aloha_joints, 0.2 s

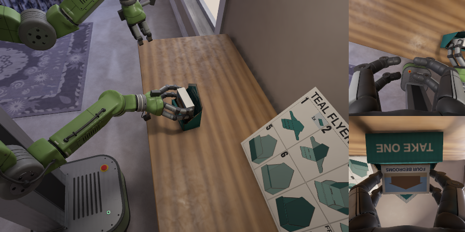R joints -38 -10 6 94 106 45 146, 557 0 831, 95 5 -29, -5 100 -1, 94, tips 18 -57 147, 18 53 147, -18 53 146, -18 -57 146. L joints 8 -33 85 71 125 144 -146, 470 250 954, 21 1 -98, 15 -99 2, 23, tips 19 19 130, 18 -19 130, -18 -19 131, -18 19 130. Torso joints 694. Base. Camera 369 -500 1406, 19 60 -78, 96 -28 1
[0.146, -0.576, 1.489, 1.231, 2.174, 2.508, -2.542, 0.18, 0.019, 0.019, 0.130, 0.018, -0.019, 0.130, -0.018, -0.019, 0.131, -0.018, 0.019, 0.130, -0.666, -0.170, 0.099, 1.635, 1.846, 0.783, 2.552, 0.74, 0.018, -0.057, 0.147, 0.018, 0.053, 0.147, -0.018, 0.053, 0.146, -0.018, -0.057, 0.146, 0.694, 0.000, 0.000, 0.000]

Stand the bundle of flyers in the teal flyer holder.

[0.146, -0.577, 1.489, 1.232, 2.174, 2.508, -2.542, 0.18, 0.019, 0.020, 0.131, 0.018, -0.019, 0.131, -0.018, -0.019, 0.130, -0.018, 0.019, 0.130, -0.666, -0.171, 0.095, 1.634, 1.839, 0.780, 2.561, 0.63, 0.018, -0.035, 0.147, 0.018, 0.019, 0.144, -0.018, 0.018, 0.143, -0.018, -0.021, 0.144, 0.694, 0.000, 0.000, 0.000]
